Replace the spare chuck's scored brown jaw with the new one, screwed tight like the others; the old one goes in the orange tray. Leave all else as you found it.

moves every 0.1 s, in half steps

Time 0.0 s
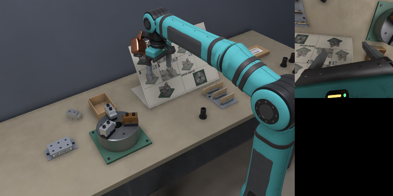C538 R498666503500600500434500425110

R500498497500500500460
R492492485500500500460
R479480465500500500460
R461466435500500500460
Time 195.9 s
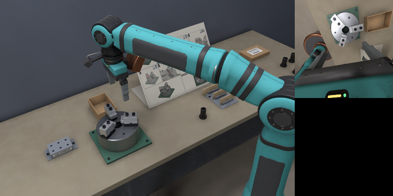C538 R460652456500600500451500587110

hold
hold
hold
hold
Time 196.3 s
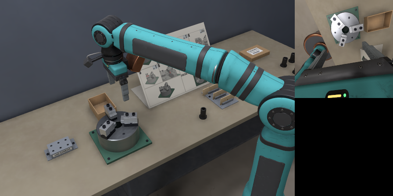C538 R460653456500600500451500587110

done
